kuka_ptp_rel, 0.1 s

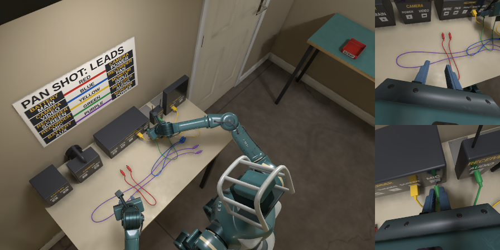R joints 111 11 -120 70 -96 54 66, 671 -59 50, 62 -1 -79, -1 -100 0, 11. L joints 108 83 -79 122 -83 76 17, 433 303 160, 56 -27 -79, -44 -90 0, 38. Torso joints 255. Base. Camera 89 465 1316, 30 -46 -83, -74 -67 10

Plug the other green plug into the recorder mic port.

R: PTP_REL {A1 -0.31, A2 -0.30, A3 0.17, A4 -0.99, A5 0.29, A6 0.01, A7 -0.74}
R: GRIP(0.2)
L: PTP_REL {A1 -0.03, A2 -0.04, A3 -0.02, A4 -0.05, A5 -0.02, A6 -0.02, A7 -0.01}
